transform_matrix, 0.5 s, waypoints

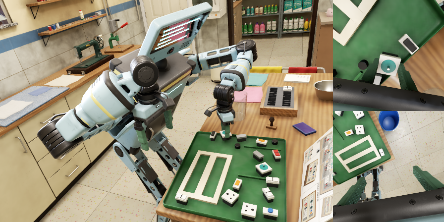R 380 -359 337, 0 0 -100, 0 -100 0, 110. L 379 93 57, -1 -1 -100, -67 74 0, 44. Base. Camera 828 -805 757, -58 66 -48, 79 59 -16
right matrix: 1.000 -0.001 -0.002 0.380 -0.001 -1.000 -0.002 -0.359 -0.002 0.002 -1.000 0.337; gripper: 0.110
left matrix: -0.739 -0.674 -0.005 0.379 -0.674 0.739 -0.011 0.093 0.011 -0.005 -1.000 0.057; gripper: 0.044
base: 0.000 0.000 0.000

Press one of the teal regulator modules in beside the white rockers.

left matrix: -0.930 -0.368 0.002 0.415 -0.368 0.930 -0.006 0.157 0.000 -0.006 -1.000 0.126; gripper: 0.034
